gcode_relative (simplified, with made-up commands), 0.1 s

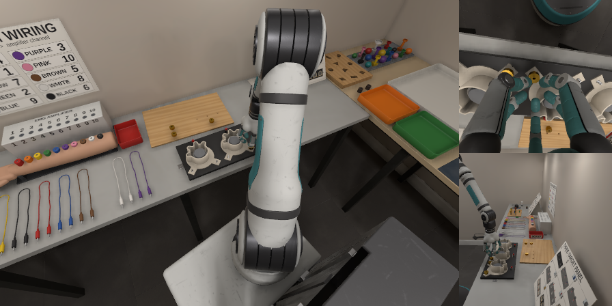R 442 -302 73, 7 5 -100, 84 54 8, 32, tips 0 -24 147, 22 -7 146, 14 19 146, -14 19 147, -23 -7 146. Base. Head -37 54. Camera -1 141 816, 48 -36 -80, -60 -80 0

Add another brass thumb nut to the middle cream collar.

G91 G1 X21.2 Y2.8 Z3.2 A-0.2 B0.2 C-0.8 S33.0
